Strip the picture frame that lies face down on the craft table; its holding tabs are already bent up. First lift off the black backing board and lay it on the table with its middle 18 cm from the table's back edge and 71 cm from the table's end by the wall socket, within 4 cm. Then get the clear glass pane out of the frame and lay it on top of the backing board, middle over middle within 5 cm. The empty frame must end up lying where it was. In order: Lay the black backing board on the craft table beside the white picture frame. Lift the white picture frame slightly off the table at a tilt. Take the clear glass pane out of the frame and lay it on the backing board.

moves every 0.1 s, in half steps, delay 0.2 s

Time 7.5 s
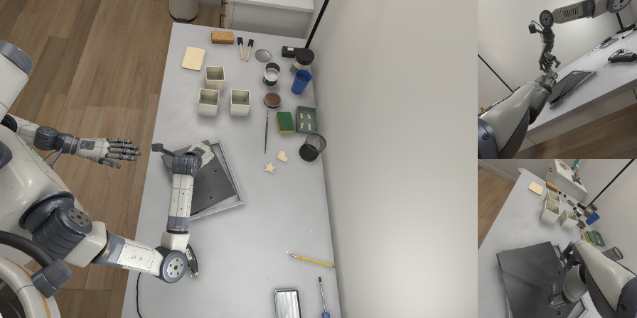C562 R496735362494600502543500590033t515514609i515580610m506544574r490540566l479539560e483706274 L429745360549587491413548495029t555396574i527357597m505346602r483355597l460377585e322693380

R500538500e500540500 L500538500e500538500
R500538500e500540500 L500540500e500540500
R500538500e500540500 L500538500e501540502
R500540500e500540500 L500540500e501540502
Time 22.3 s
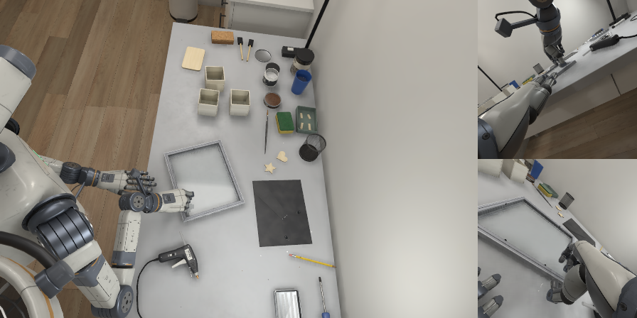C562 R484758333516598506593483533022t517521607i517573608m506544574r490540566l479539560e450720253 L441771343549587491413549495029t555396574i527357597m505346602r483355597l460377585e334717358

hold
R500502500
R500506500
R501510502
R501512502
R500512500
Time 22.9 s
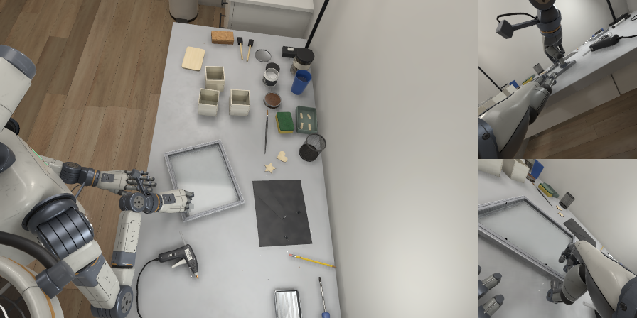C562 R484759333516599506593483533022t517521607i517573608m506544574r490540566l479539560e450720253 L441771343549587491413549495029t555396574i527357597m505346602r483355597l460377585e334717358

R498512501
R498512501
R500512500
R500512500
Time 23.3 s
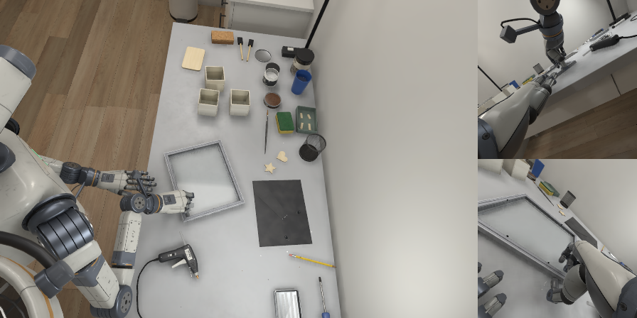C562 R484761333516599506593483533022t517521607i517573608m506544574r490540566l479539560e449721253 L441771343549587491413549495029t555396574i527357597m505346602r483355597l460377585e334717358

R500510500
R500510500
R500512500
R500512500
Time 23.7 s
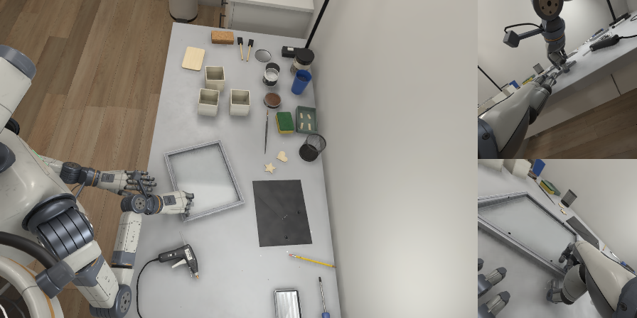C562 R484764333516599506593483533022t517521607i517573608m506544574r490540566l479539560e449721253 L441771343549587491413549495029t555396574i527357597m505346602r483355597l460377585e334717358

R502498499
R502498499
hold
hold
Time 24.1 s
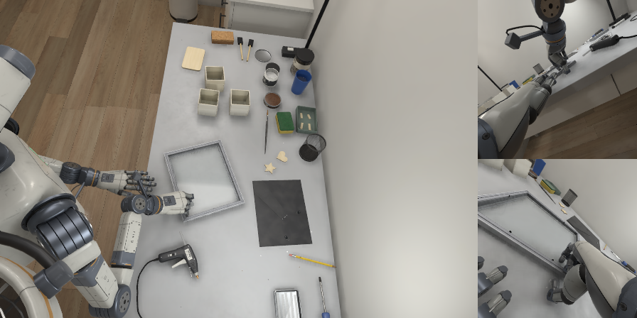C562 R484765333516599506593483533022t516521606i517573608m506544574r490540566l479539560e449721253 L441771343549587491413549495029t555396574i527357597m505346602r483355597l460377585e334717358

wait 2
Rt501505500i501495500
hold
Ri500495500
Rt500502500i500495500
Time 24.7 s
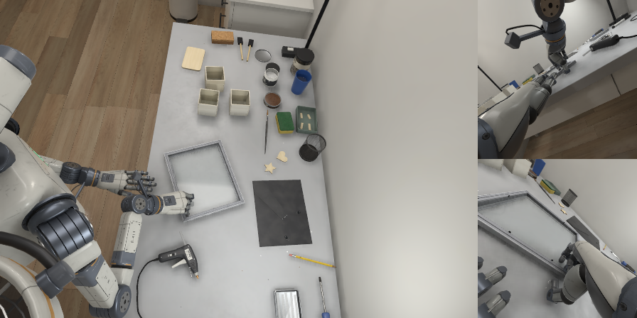C562 R484765333516599506593483533021t517522607i517572608m506544574r490540566l479539560e449721253 L441771343549587491413549495029t555396574i527357597m505346602r483355597l460377585e334717358

Ri501495500
Rt500502500i501495500
Rt500503500i500495500
Rt500504500i500495500
